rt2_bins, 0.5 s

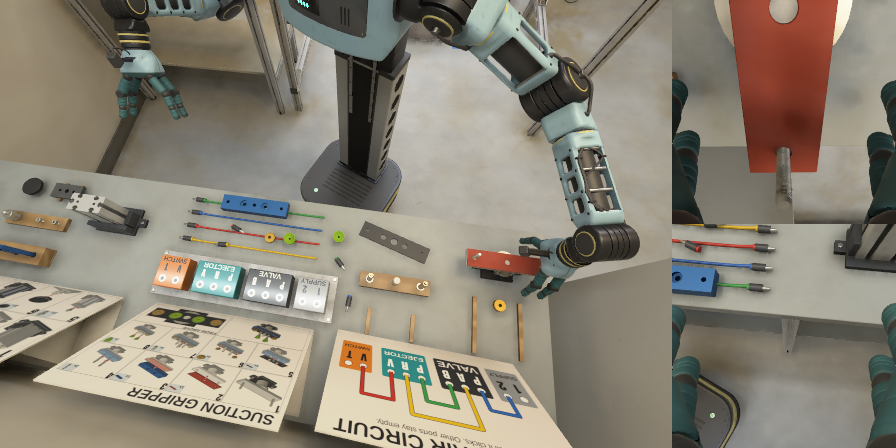R 447 -301 217, 58 34 -74, 50 -87 0, 112, tips 19 -66 131, 19 66 131, -19 66 131, -19 -66 131. L 241 671 54, -1 0 -100, -92 -40 1, 112, tips 19 65 131, 19 -65 131, -19 -66 132, -19 65 132. Base. Camera 616 373 803, -26 -22 -94, -55 84 -4

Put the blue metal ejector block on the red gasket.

0 128 128 128 128 128 128 0 128 128 128 128 128 128 128 128 128 128 128 128 141 88 171 128 128 128 96 128 112 128 128 142 128 128 141 128 128 115 128 128 128 128
